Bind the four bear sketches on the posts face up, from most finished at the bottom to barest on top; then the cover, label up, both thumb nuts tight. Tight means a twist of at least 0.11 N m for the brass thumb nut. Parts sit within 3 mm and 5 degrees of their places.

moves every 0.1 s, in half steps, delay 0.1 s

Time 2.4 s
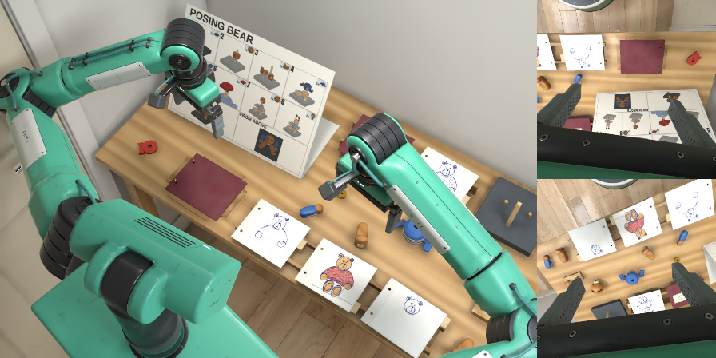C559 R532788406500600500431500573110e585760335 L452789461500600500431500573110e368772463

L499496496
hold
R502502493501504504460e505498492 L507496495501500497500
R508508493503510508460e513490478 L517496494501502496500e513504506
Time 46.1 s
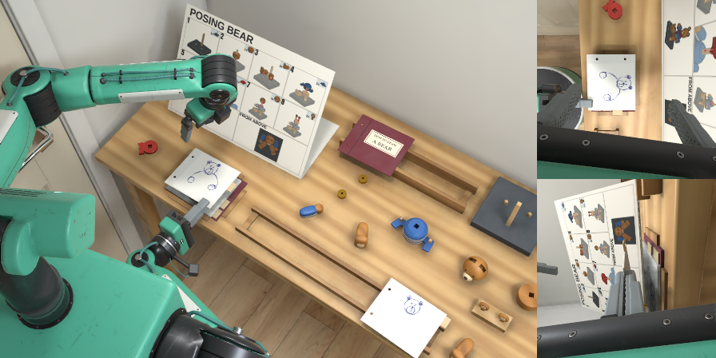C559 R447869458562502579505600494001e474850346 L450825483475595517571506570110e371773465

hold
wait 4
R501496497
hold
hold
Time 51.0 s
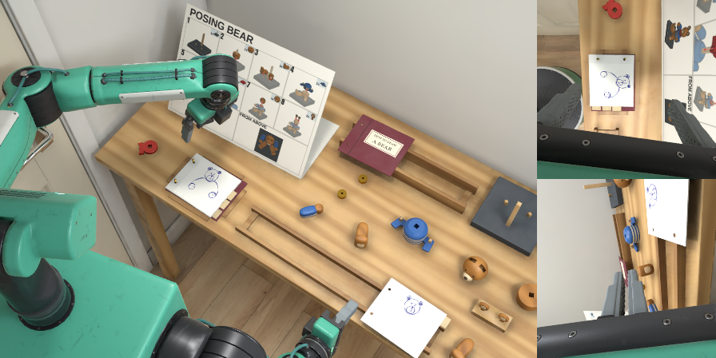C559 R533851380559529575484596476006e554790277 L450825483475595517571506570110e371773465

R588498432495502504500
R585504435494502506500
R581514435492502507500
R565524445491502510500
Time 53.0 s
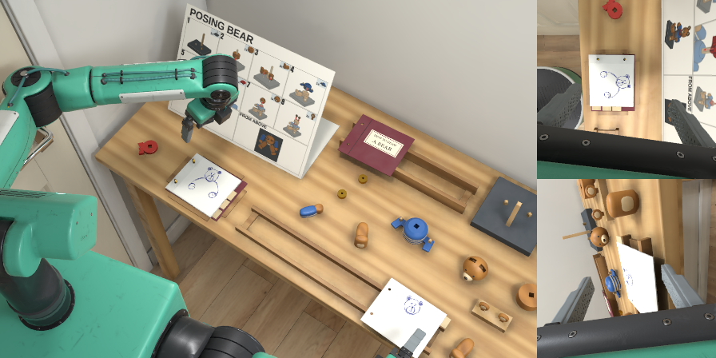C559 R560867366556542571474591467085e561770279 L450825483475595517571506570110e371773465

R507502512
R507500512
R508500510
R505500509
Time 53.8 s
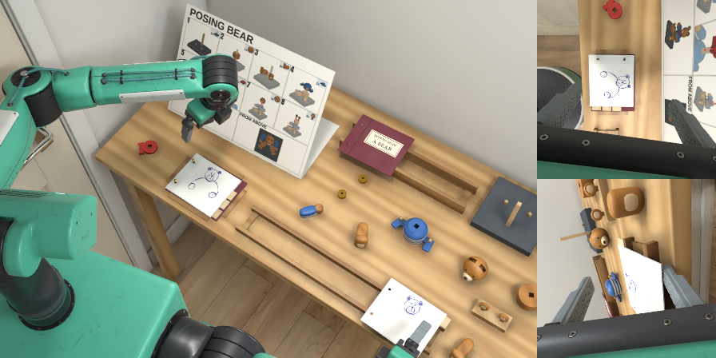C559 R564868371556542571474591466085e560773279 L450825483475595517571506570110e371773465

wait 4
R496498499
hold
hold
hold
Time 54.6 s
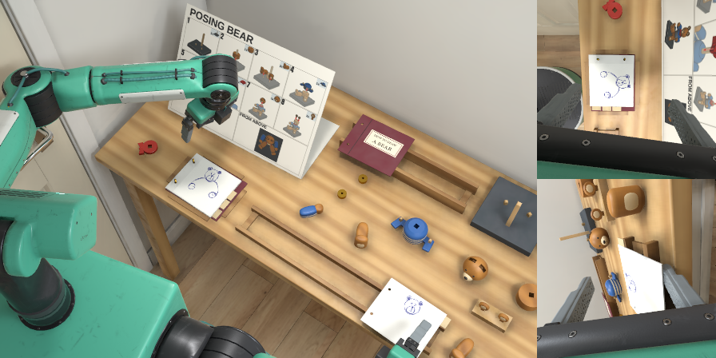C559 R564868371556542571474591467085e560773279 L450825483475595517571506570110e371773465

R497496499502500499460
R497496499502500499460
R497498499500500500460
R497498499500500500460
R498498501500500500465
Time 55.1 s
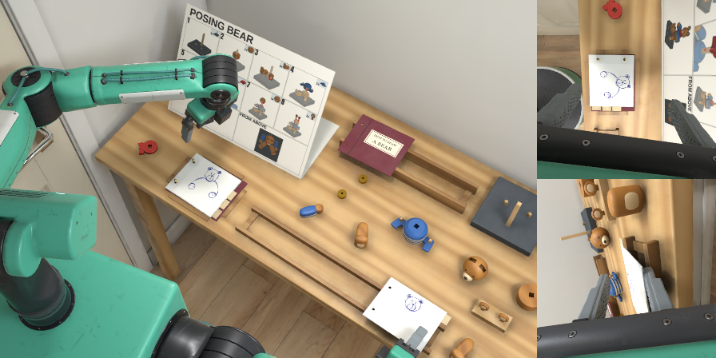C559 R563868371556542571474591467024e560773279 L450825483475595517571506570110e371773465

hold
R497498499
hold
R493492492
R484478485
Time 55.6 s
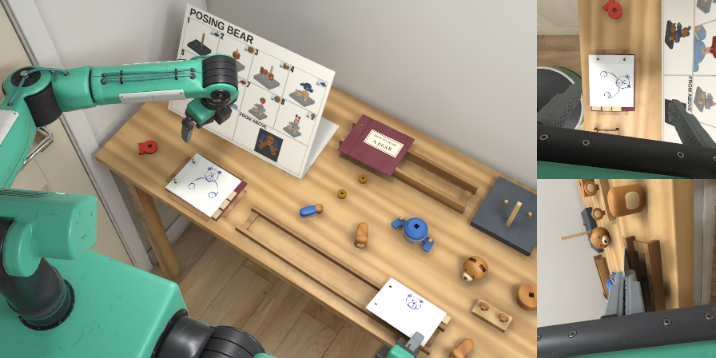C559 R564867371556542571474591467001e560772279 L450825483475595517571506570110e371773465

R477460478500500500500
R471444479501500497500
R462436495506500494500
R446432522509500490500
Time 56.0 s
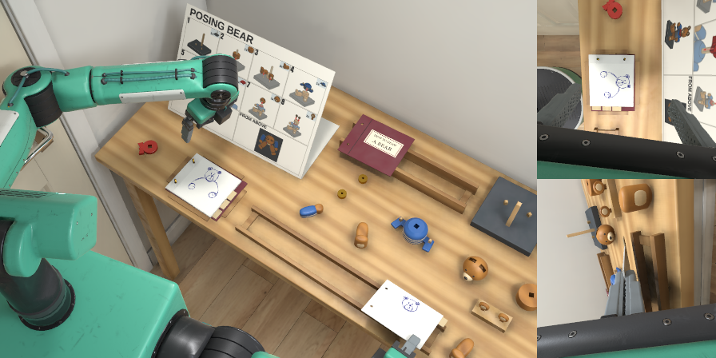C559 R559859367557541571475591468001e562764281 L450825483475595517571506570110e371773465

R432442546511500490500
R422462562509500490500
R416480568508498493500
R411490570506498494500
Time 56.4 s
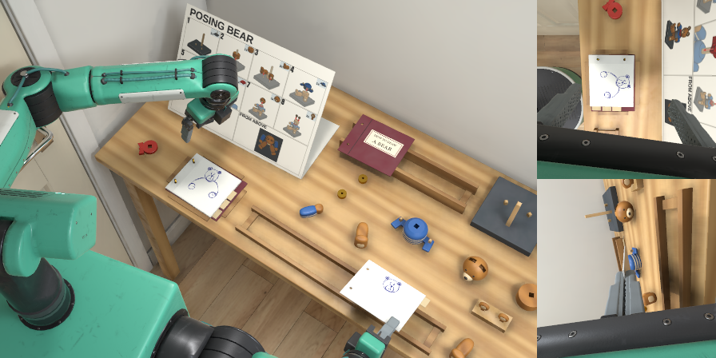C559 R545849378559533574481595473001e558780278 L450825483475595517571506570110e371773465

R408494569504500494500e449640512
R407496572505500496500
R409496571505498496500
R410496569505498496500
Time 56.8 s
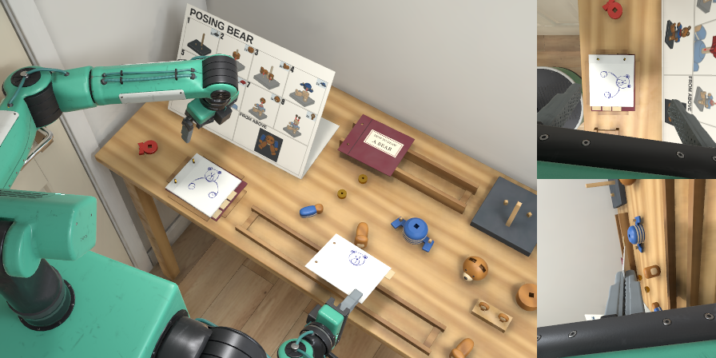C559 R527848393560528575485596477001e546808283 L450825483475595517571506570110e371773465

R409496567504498494500
R410496569504498494500e428602564
R412496568505500496500e428590571
R411494566505500496500e426578571
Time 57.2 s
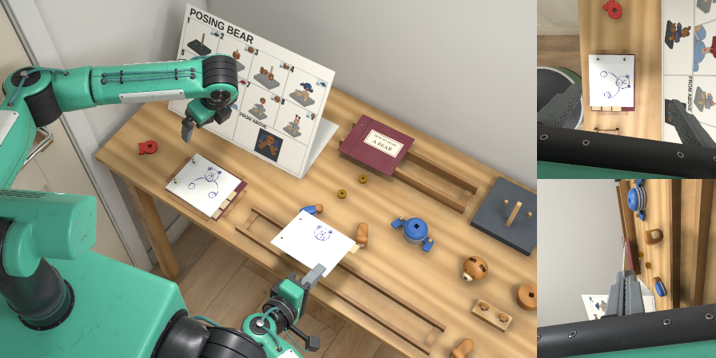C559 R509848407561524576488597479001e531830295 L450825483475595517571506570110e371773465

R411494566505498496500e424570572
R414494567505498496500e423560577
R414496569505500496500e422552579
R410496569505500496500e421544582
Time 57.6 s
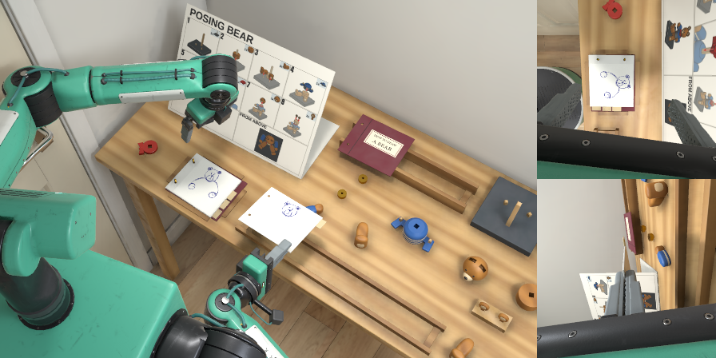C559 R491847422561519576491598482001e514843311 L450825483475595517571506570110e371773465

R410498569504498494500
R412496568
R412496568503498497500
R412496568505498496500
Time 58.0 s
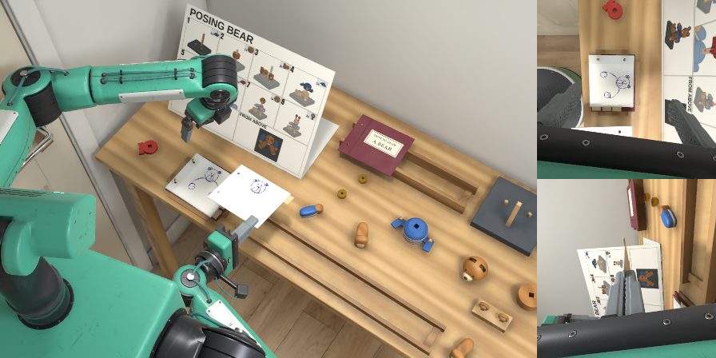C559 R473847437562516577494599485001e497850327 L450825483475595517571506570110e371773465

R411500566505500496500e427508580
R412502563505500496500
R421514558506498494500
R436538546507498491500
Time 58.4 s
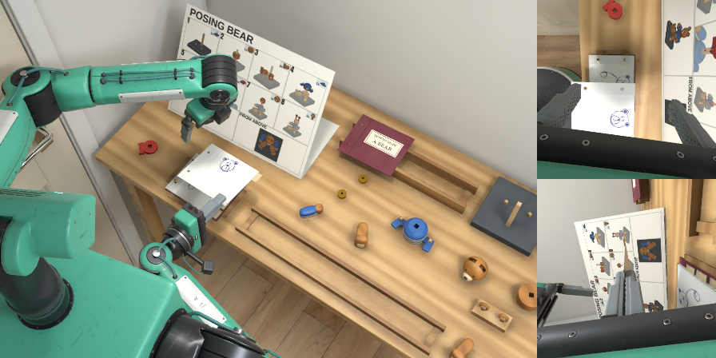C559 R455847451562510578498599488001e482850342 L450825483475595517571506570110e371773465

R458556530509498490500
R480564516508498493500
R494562506505498496500
R498554501
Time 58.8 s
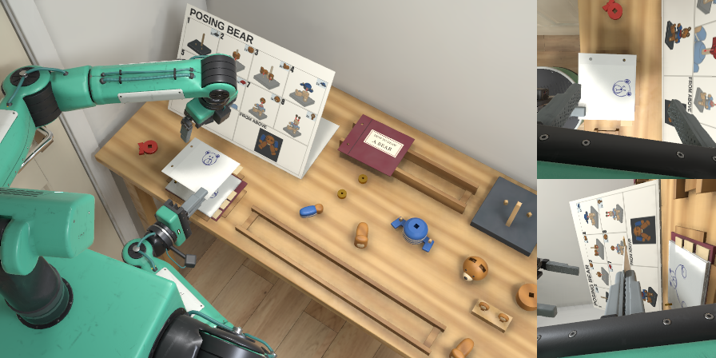C559 R447859457562502578505600494001e476850347 L450825483475595517571506570110e371773465

R499544498
R501538496
R501526497
R501512497
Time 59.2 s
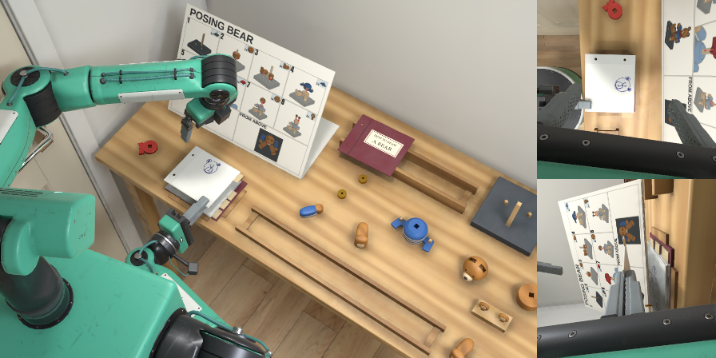C559 R447868457562501579505600495001e474850347 L450825483475595517571506570110e371773465

hold
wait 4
R501498497
hold
hold
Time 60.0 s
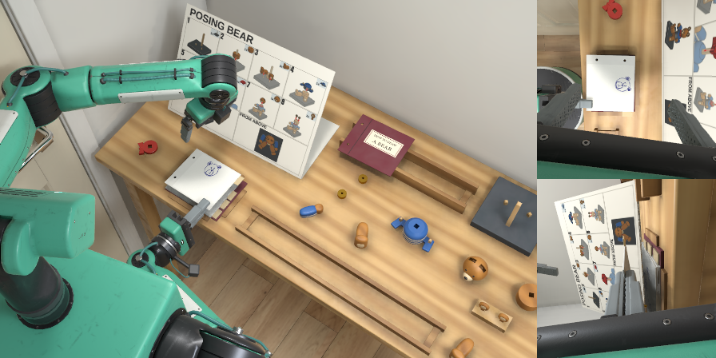C559 R447869457562502579505600494001e475850347 L450825483475595517571506570110e371773465

R501498497
hold
R501500497
R501502502501498497500
R499504504501494497500
hold
R500500500
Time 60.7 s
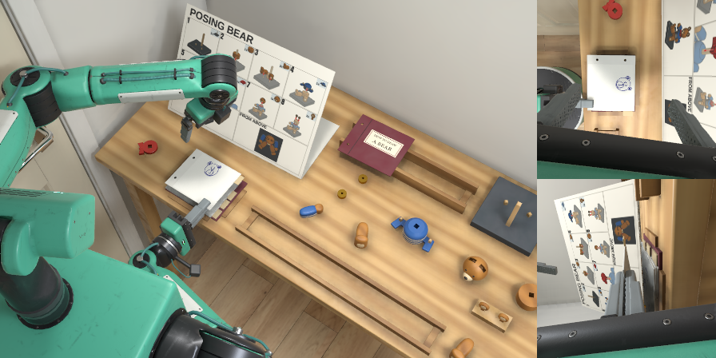C559 R447870458560501580506600495001e476850347 L450825483475595517571506570110e371773465

R499498498
hold
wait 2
R499500498498500501500
R499504498
